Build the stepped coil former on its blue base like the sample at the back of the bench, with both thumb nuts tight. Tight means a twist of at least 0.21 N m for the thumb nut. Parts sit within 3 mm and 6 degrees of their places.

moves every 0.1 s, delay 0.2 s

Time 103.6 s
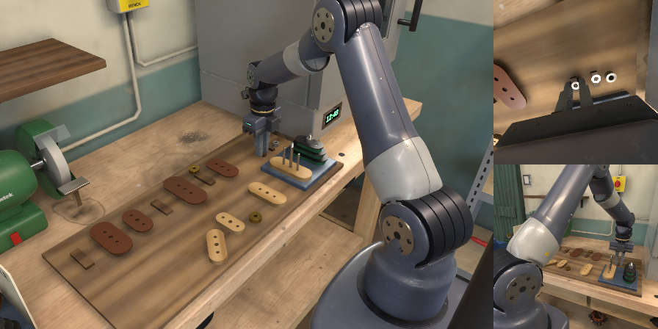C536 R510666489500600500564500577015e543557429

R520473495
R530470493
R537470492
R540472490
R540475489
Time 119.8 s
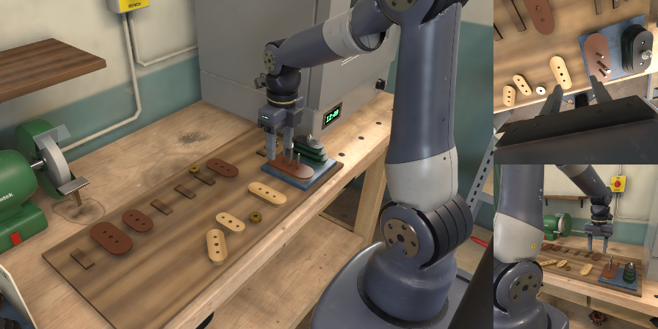C536 R518642451500600500564500577054e559535394

R490534484
R495524491
R499515497
R500507499
hold
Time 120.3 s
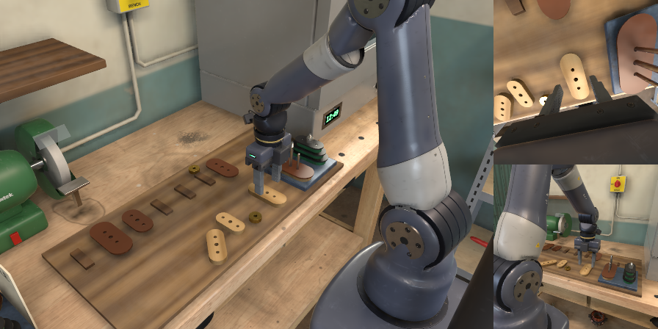C536 R513660443500600500564500577054e551538399

hold
hold
R501505500
R500511500
R500511500
R500508500
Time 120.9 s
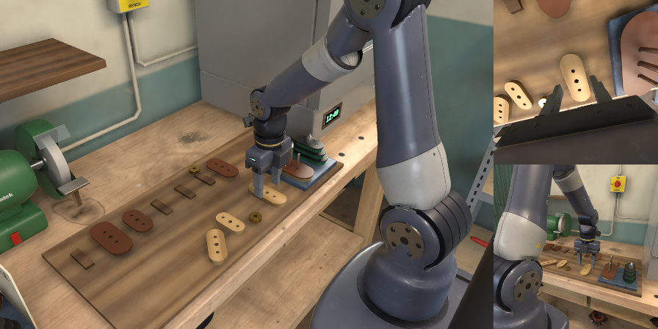C536 R513662443500600500564500577054e549539401

R501504500
hold
hold
R500500500500500500460
R500500500500500500460
R501500500500500500460
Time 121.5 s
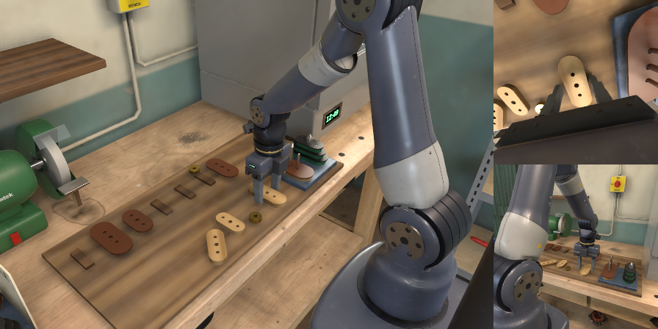C536 R512666443500600500564500577054e547541403

R501499500500500500460
R501499500500500500490
R500499500500500500490
R500500500500500500490
hold
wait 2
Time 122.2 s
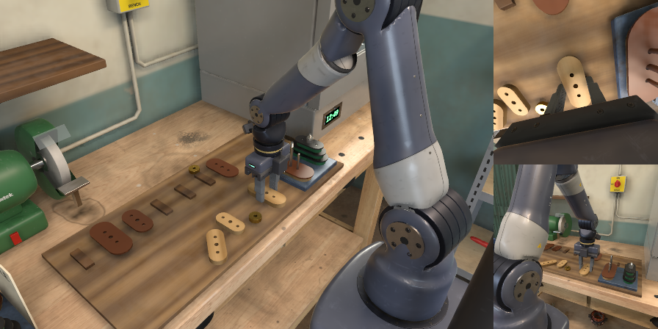C536 R512666443500600500564500577041e547541403

hold
R501493500
R502485502
R506474507
R510466513
R514461519
R516459524
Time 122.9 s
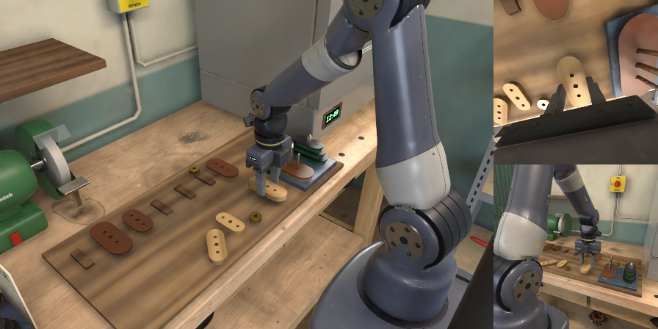C536 R513660444500600500564500577041e551539400

R518462525500499500500
R520468526
R520481526
R518493525
R514500519
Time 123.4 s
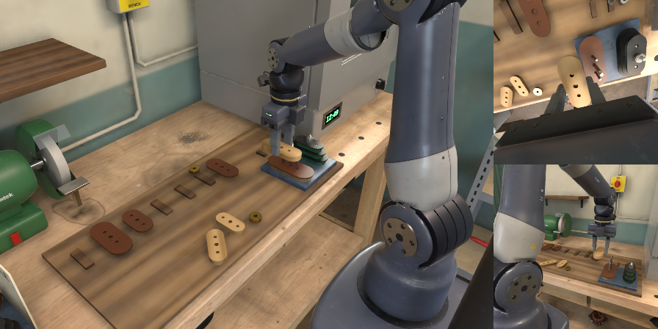C536 R522639456500600500564500577041e560535396

R509502512
R504502505
R501502501
R501502500
hold
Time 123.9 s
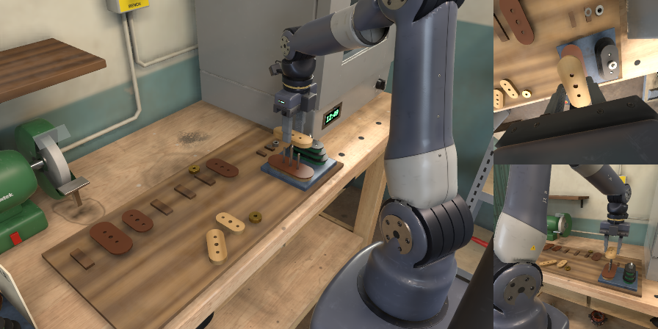C536 R528638465500600500564500577041e561536400

hold
R500500499
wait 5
R501501500
R501502500
R501503500
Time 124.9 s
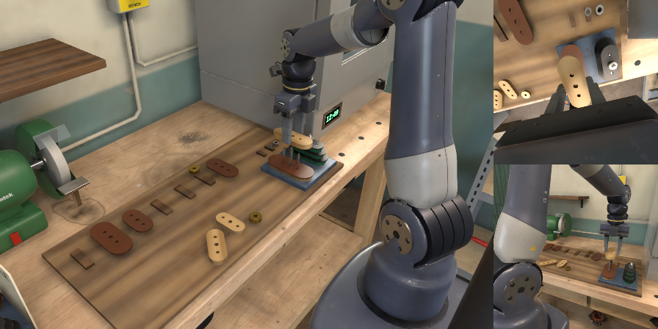C536 R528639465500600500564500577041e561537400

R500504500
R500505500
R500504500
R501502500
hold
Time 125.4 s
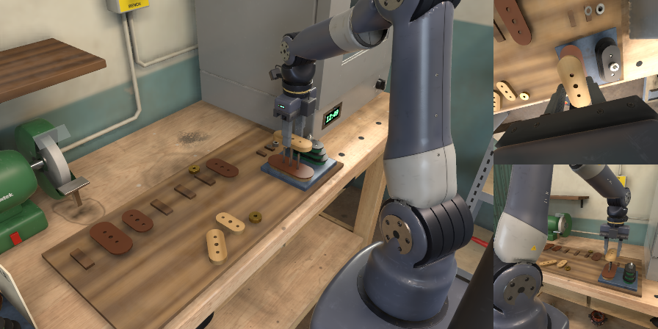C536 R528641465500600500564500577041e560537401

hold
hold
R500505499
R500511499
R500515500
R500519501
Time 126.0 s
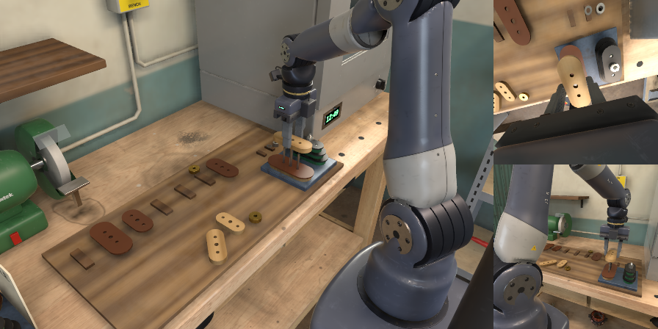C536 R529643465500600500564500577041e560537402

R500524501
R500527500
R500522500
R500514500500500500514
R500506500500500500510
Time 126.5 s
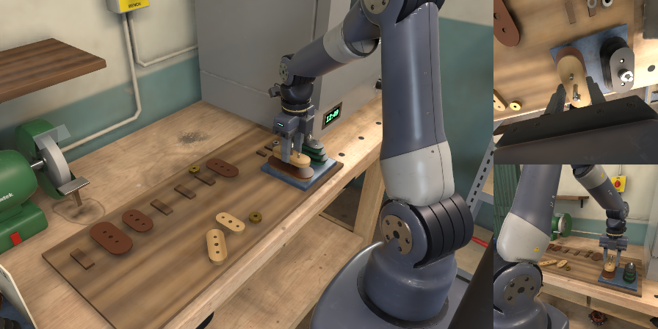C536 R528654466500600500564500577041e557540408

hold
R501500499
hold
hold
hold
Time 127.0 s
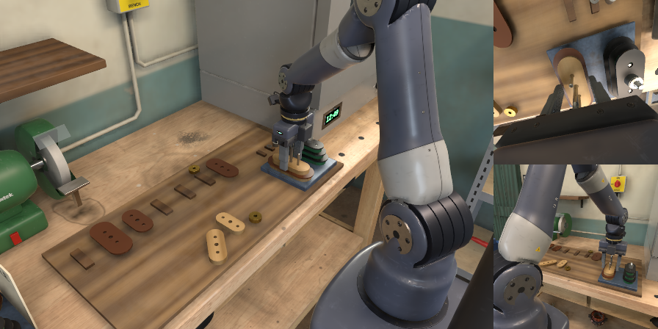C536 R528658466500600500564500577051e555541411

R500492500
R500483500500500500511
R499470498
R498461496
R495461495
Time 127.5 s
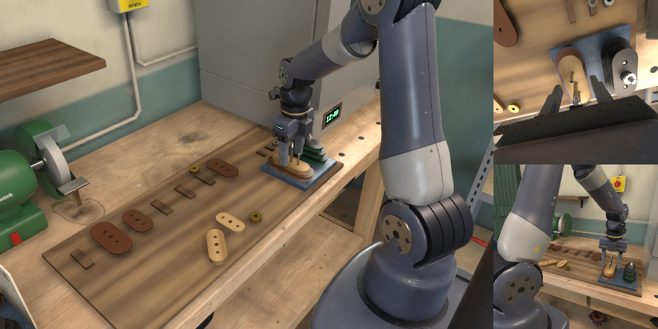C536 R528653466500600500564500577060e556540409

R490467494
R479480489500500500500
R468493482
R460501477
R456506473
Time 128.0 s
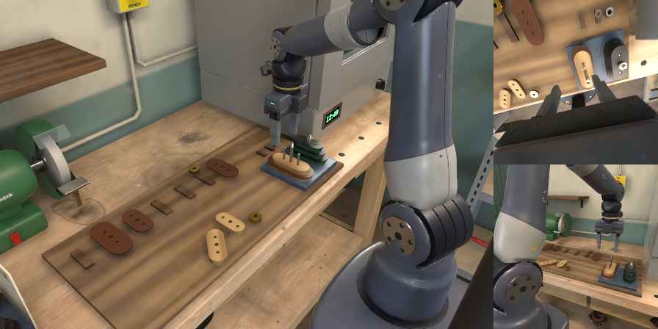C536 R521637461500600500564500577062e559536399

R453509472
R452511472
R452511471
R453511470
R454511471
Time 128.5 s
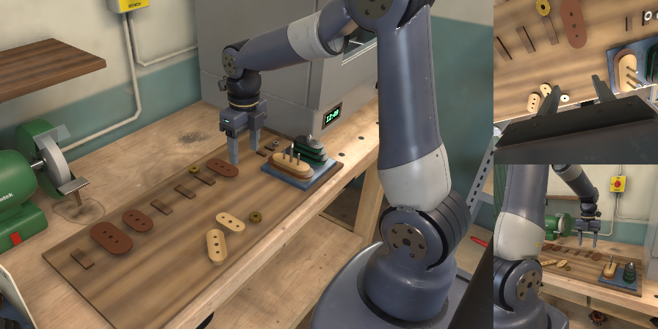C536 R496641446501600500564499577062e550538397

R453511471
R453510471
R454510471
R454510472
R454509472
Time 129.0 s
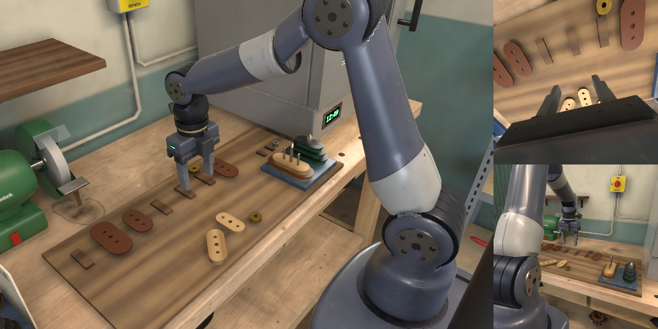C536 R470647430501600500564499577062e535543396

R455510471
R453512470
R455511472
R457511473
R463510476
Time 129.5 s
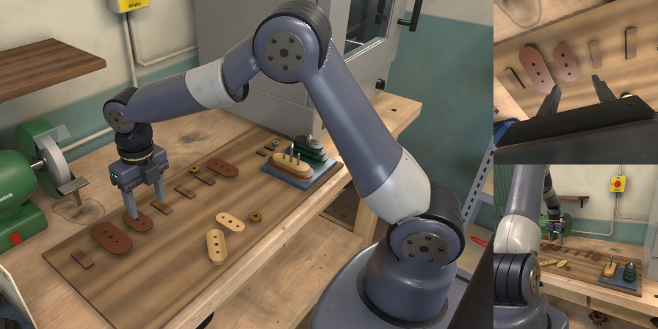C536 R444653414501600500564499577062e517554392

R471510482
R483510490
R493510496
R499505500
hold
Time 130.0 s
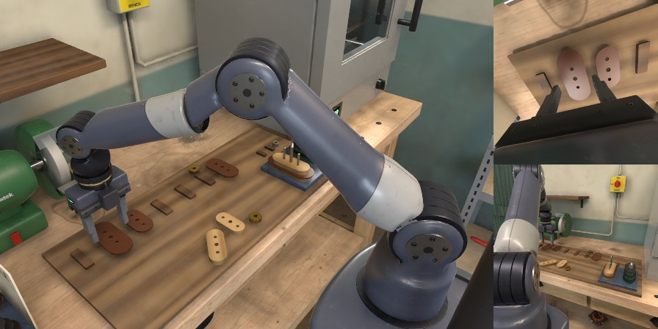C536 R428659404501600500564500577062e504566388

hold
hold
hold
R502499501
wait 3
R502506501
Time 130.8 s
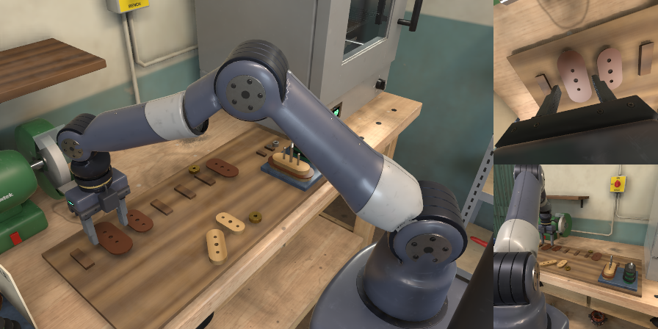C536 R428660405500600500564500577062e503567388

R502513501
R502513501
R501508501
R501503500
hold
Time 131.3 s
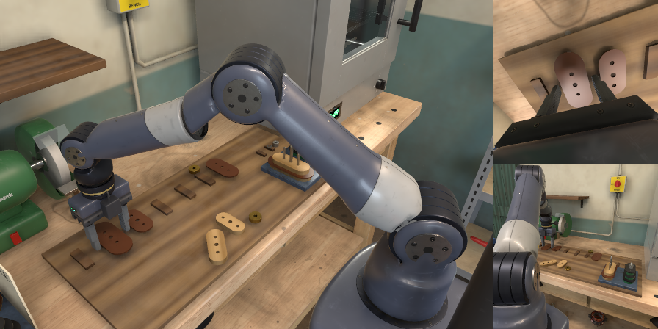C536 R428665405500600500564500577062e502568389

hold
R501499500500500500460
R501499501500500500460
R502499501500500500460
R502499500500500500460
R501499500500500500490
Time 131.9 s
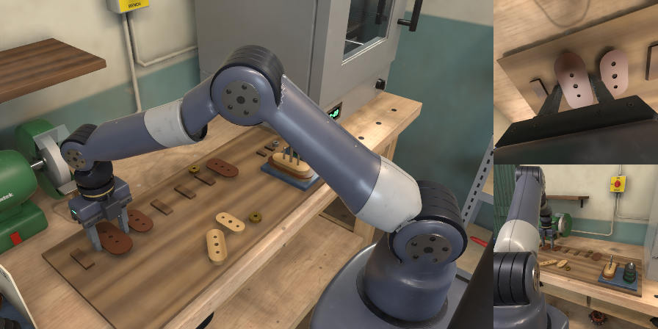C536 R428666405500600500564500577053e502569389

R501499500500500501490
R502499500500500501490
R502499500
hold
hold
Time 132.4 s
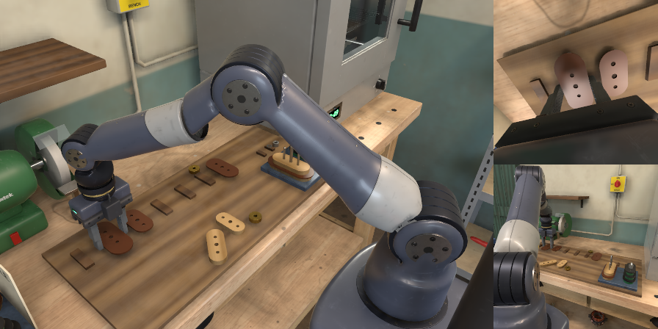C536 R428666405500600500564500577051e502568389

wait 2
R501493501
R502487502
R510483506
R520482511
R532483519
R540487524
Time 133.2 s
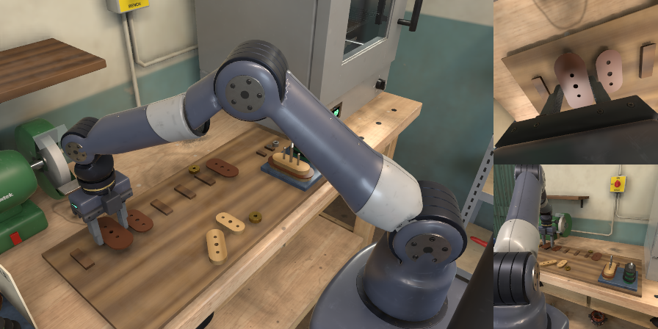C536 R429662406500600500564500577051e504566389

R545489527
R547489527
R547490526
R546490526
R545489526
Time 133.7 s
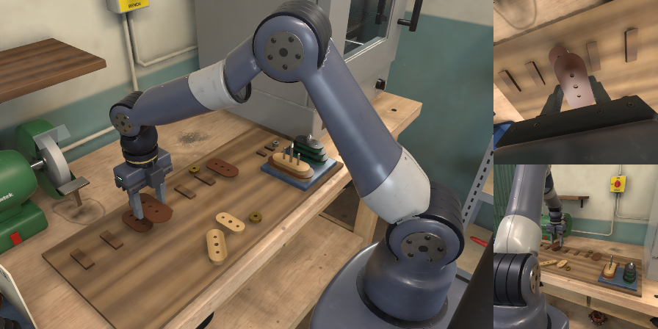C536 R450655419499600500564501577051e519553394

R545489526
R546489527
R545489528
R546488528
R546488527
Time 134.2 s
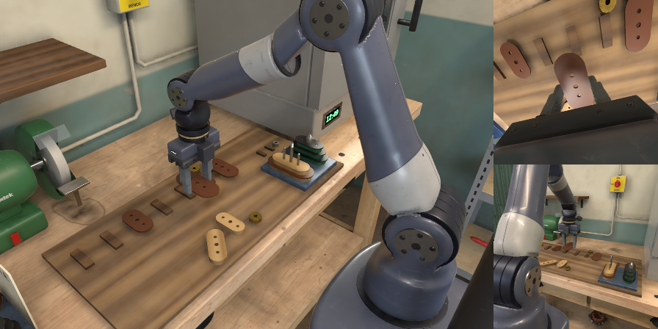C536 R475649433499600500564501577051e535543397

R546488525
R545489524
R545489525
R545489526
R545491526
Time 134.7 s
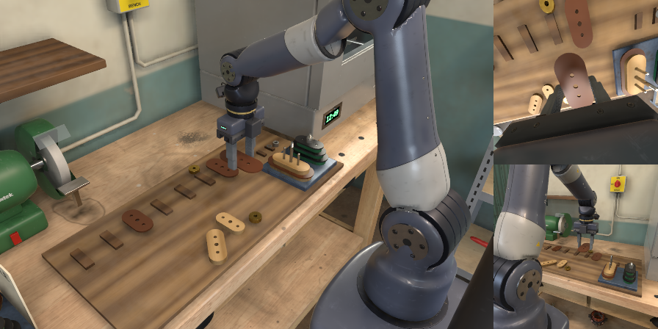C536 R499643448499600500564501577051e550538398

R544493526
R539496523
R531499517
R521501512
R513501508
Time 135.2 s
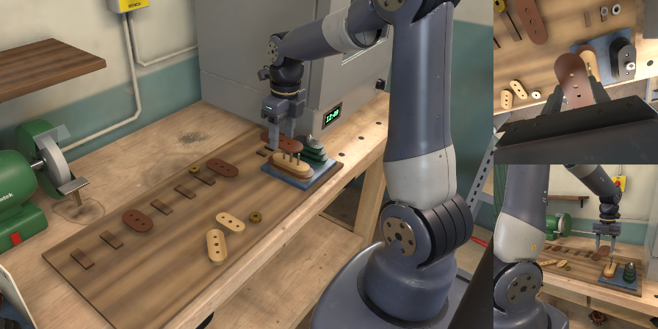C536 R523639461499600499564501577051e559536399

R506502505
R501502502
R499502500
R500502500
hold
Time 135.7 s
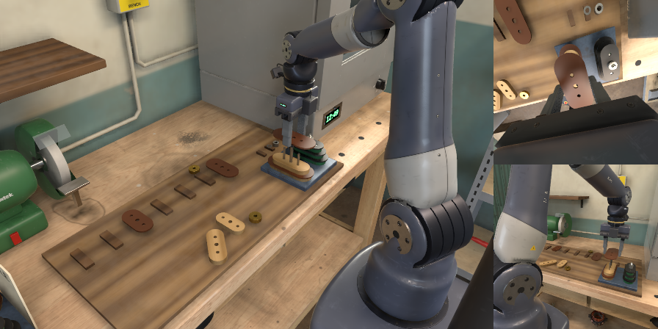C536 R529640465500600500564500577051e561537401

hold
R500499499
hold
hold
hold
R500500500
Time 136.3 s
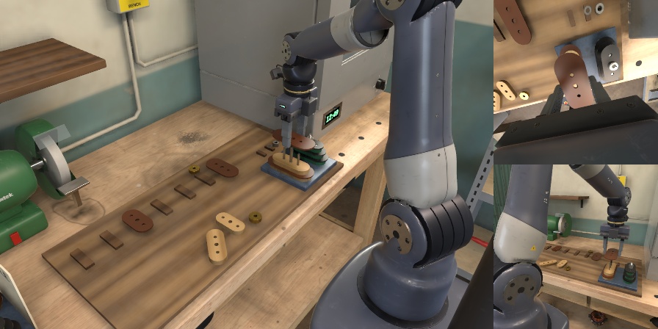C536 R529641465500600500564500577051e560537401

R499500499
hold
hold
R501500500
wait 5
R500501500
R500502500
R500503500
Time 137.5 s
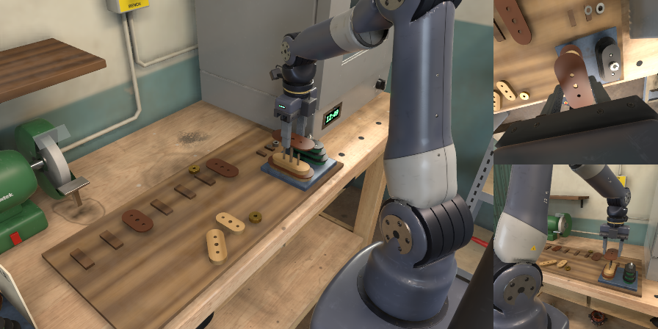C536 R529641465500600500564500577051e560537401

R500504500
R500505501
R500504501
R501502500
hold
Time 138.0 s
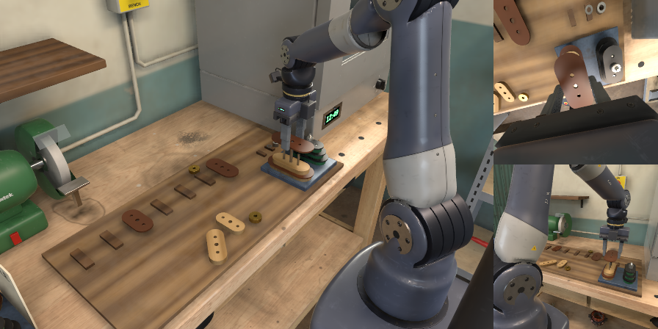C536 R528643466500600500564500577051e560537402

hold
hold
R500504500
R500509500
R500514499
R501517499
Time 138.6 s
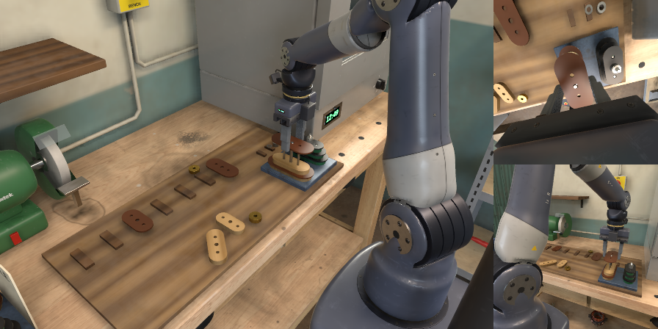C536 R528644466500600500564500577051e559538403

R501520499
R501521500
R500517500
R500511500500500500514
R500505500500500500509
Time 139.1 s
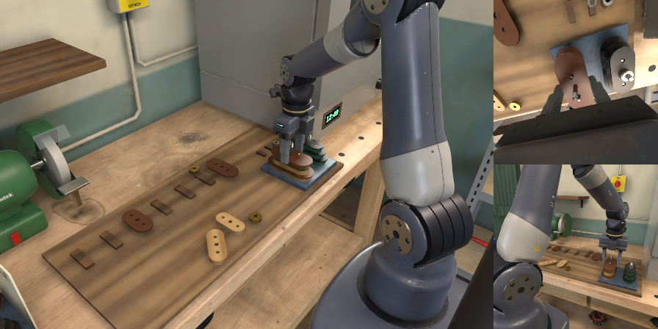C536 R529654465500600500564500577051e557540408

hold
hold
hold
hold
R500493500
R499484499
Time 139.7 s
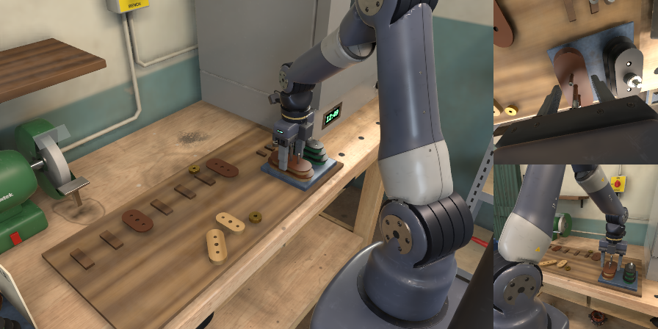C536 R528657466500600500564500577060e556541410

R499472498
R499465496500501500500
R497464493500502500500
R493470489500503500500
R487482479500505500500
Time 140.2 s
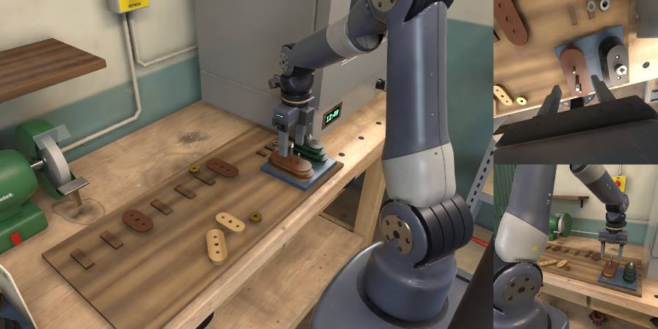C536 R528645465500600500564500576060e559538404

R480495469500508500490
R475505462500511500500
R473510457500513500500
R472513455499514500500
R472515455499515500500
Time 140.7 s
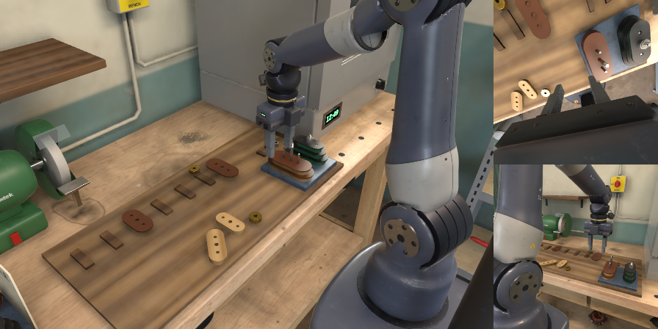C536 R518640449500600501575499566050e560535393

R471516456500515501500
R470516456500515501500
R470515456499515501500
R470515455499514501500
R471515455499513501500
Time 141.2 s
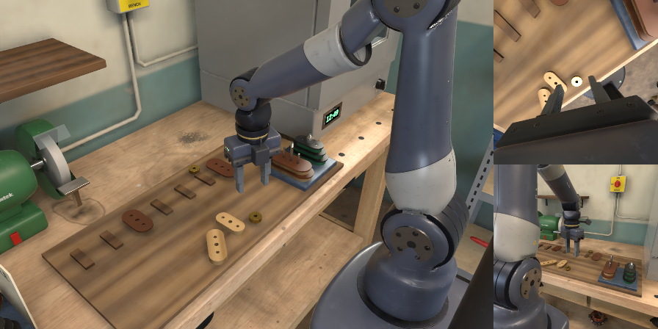C536 R502648425501600501590499543050e555535388

R474515457499513500500
R477514464499511500500
R480514472500508501500
R488514484500504501500
R495512493
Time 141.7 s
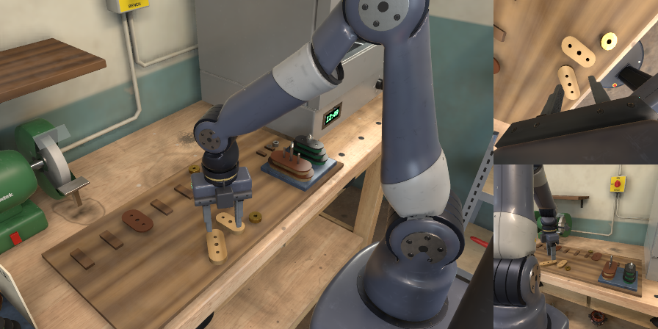C536 R487656403501600500598499521050e545537384

R499507499
R501502500
hold
hold
hold
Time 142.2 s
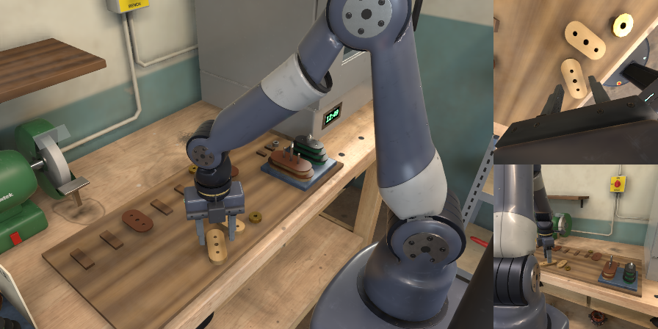C536 R485661400500600500598500519050e539539383

hold
hold
hold
R501500501
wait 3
R500505500
R500511500
R500512500
R500509500
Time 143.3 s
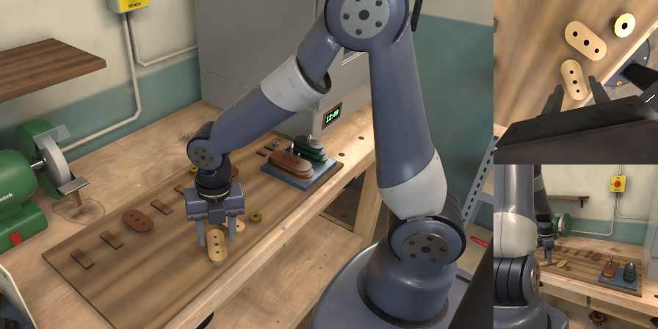C536 R485662400500600500598500519050e539539384

hold
hold
R501499500500501500460
R501500500500501500460
R500500500500500500460
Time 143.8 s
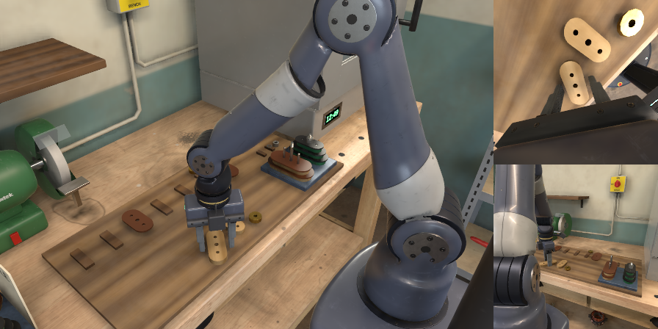C536 R485665400500600500598500519049e536541385

R500500500500500500462
hold
R501500501
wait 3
R501494501
R502488502500499500500
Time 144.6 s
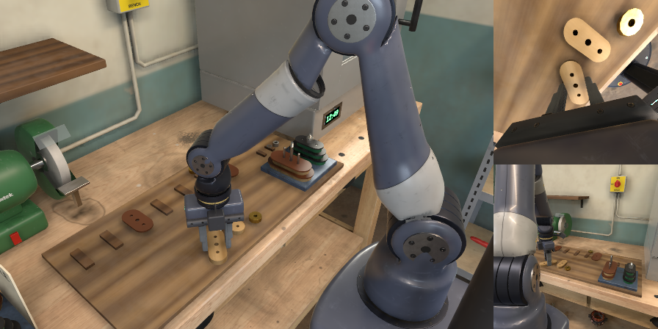C536 R485666400500600500598500518037e535541385

R506484509500497501500
R512482518500496500500
R519482528500493500500
R524484537500490500500
R528485541500488500500
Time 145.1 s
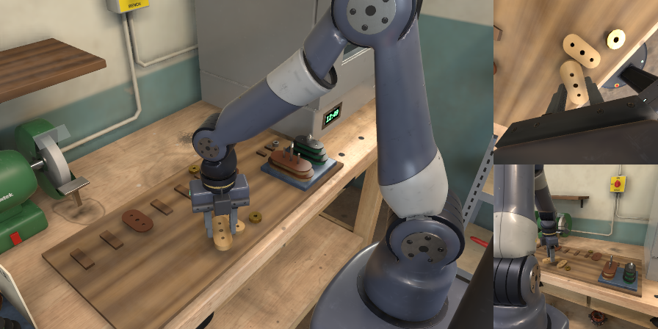C536 R488658405500600500597500523037e541538385

R529485542500487499500
R530485541501487499500
R530484541501487500500
R529483541500486500500
R529483542500486499500
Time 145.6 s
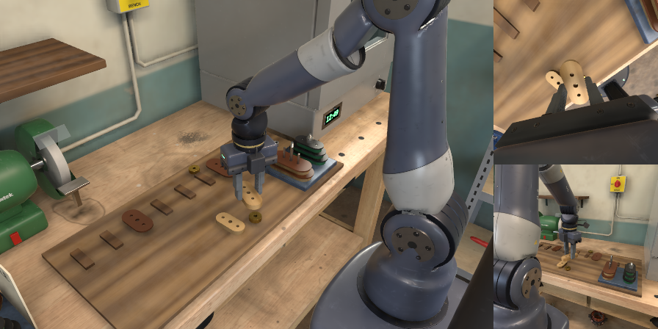C536 R503650427500600500589500545037e552535389

R528484540501486499500
R528483540501486499500
R528483541501487500500
R527485540501488500500
R523489534500490499500
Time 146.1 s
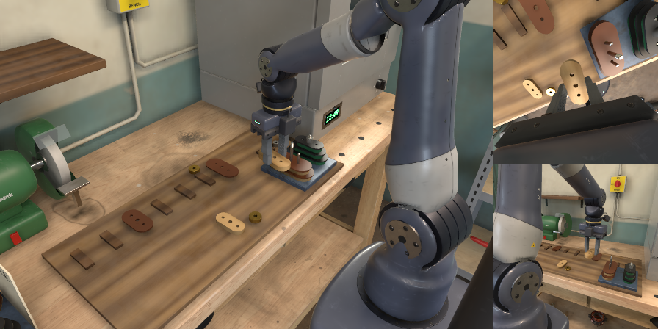C536 R518641449500600500575500567037e559535392

R519494528500492499500
R512498520501495500500
R508500513501497500500
R504502506
R501502501
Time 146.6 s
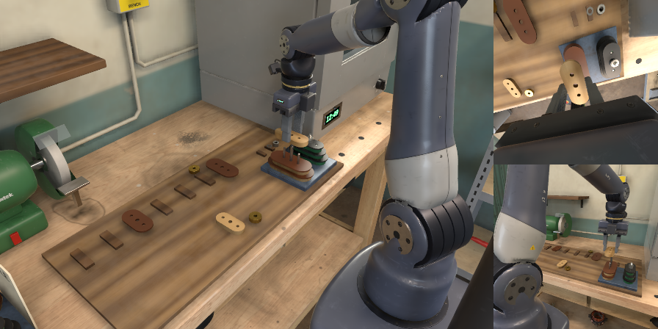C536 R528637465500600500564500577037e561536398

R500502500
hold
hold
R501500499
hold
hold
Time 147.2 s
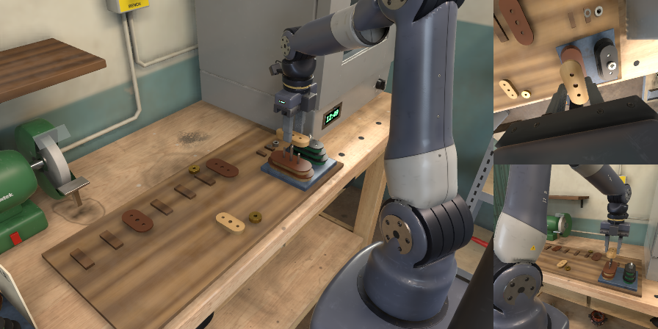C536 R528638466500600500563500577037e561536400

R500500500
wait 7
R501500500
R501502500500501500500
R501504499
R501505499
R501505500
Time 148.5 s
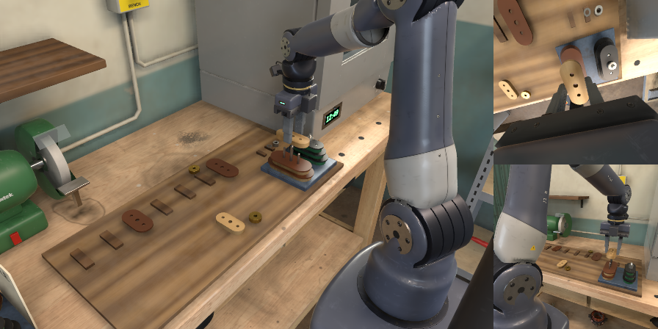C536 R529639466500600500564500577037e561537400

R500504500
R500502500
hold
hold
R501504499
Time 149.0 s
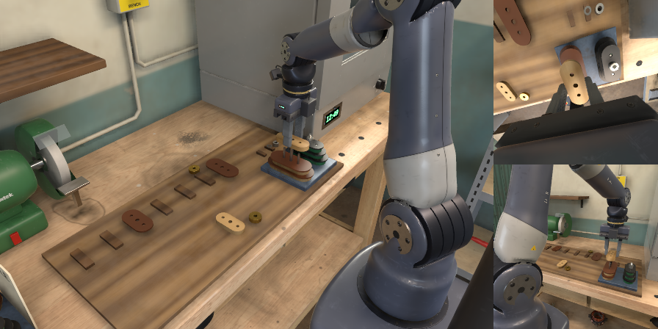C536 R529641465500600500564500577037e560537401

R501509499
R500513500
R500516500
R500519500
R500520500
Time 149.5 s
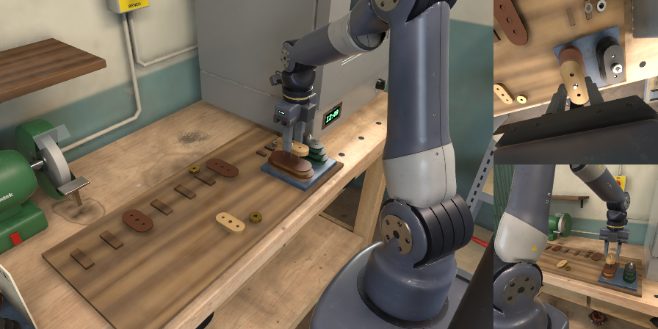C536 R529646465500600500564500577037e559538403

R500516500
R501510500500500500515
R501504499500500500510
hold
R500499500
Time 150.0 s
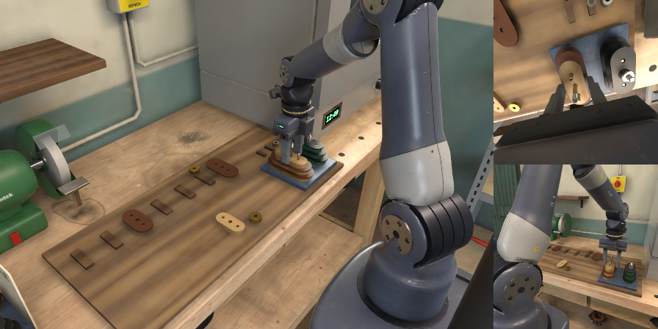C536 R529654466500600500564500577047e557540408

hold
hold
hold
R500493499
R498485500500500500512
R491477500
